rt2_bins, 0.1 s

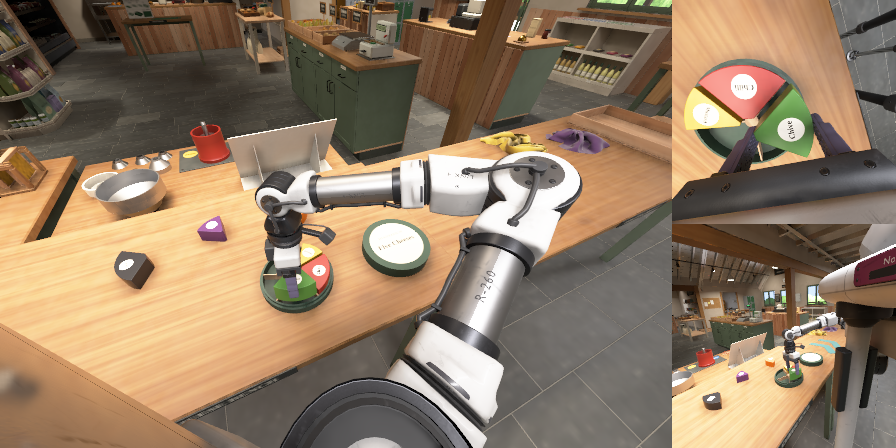R 510 235 79, -12 -6 -99, -87 -48 13, 72. Base. Head 21 45. Camera 246 29 577, 66 25 -71, 36 -93 0

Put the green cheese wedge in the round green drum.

0 128 128 126 128 128 128 109 128 128 128 128 128
